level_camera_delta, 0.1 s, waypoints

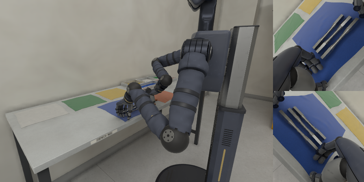R 77 396 947, -3 100 1, -88 -3 48, 25, tips 15 27 124, 24 67 125, 7 67 126, -10 40 66, -21 39 60. L -57 396 808, -2 100 3, 52 3 -85, 25, tips 15 -27 124, 21 -66 125, 4 -67 125, -12 -67 122, -27 -70 109. Base. Camera 1211, 0 29 96, 100 0 0

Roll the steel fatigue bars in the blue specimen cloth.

R500502501500501499494t500505500i500495500m500495500r500500500l500500499 L500502500500500500495t500495500i500503500m500504500r500504500l500504500
